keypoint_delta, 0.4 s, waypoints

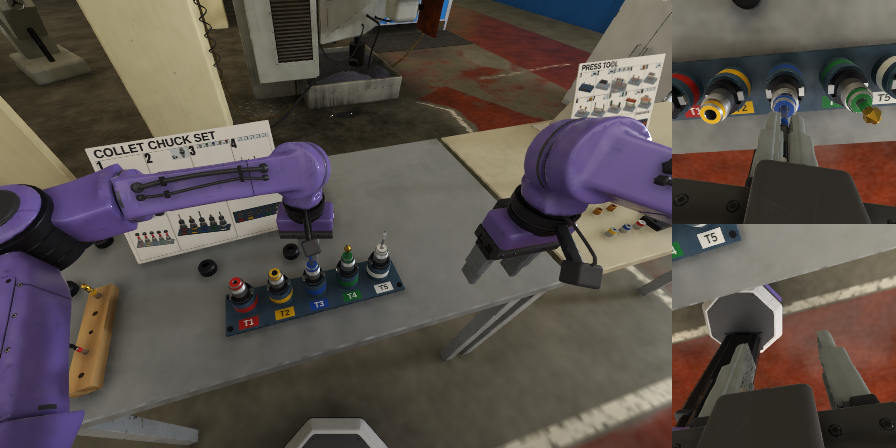R 247 368 228, 0 100 1, 98 0 19, 59. L -53 451 321, 0 100 0, 100 0 0, 8. Base. Head 0 49. Camera 1471, 0 75 66, 100 0 0

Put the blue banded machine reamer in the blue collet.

R500500500500500500499500500 L500510499492500501508500501 B500500500
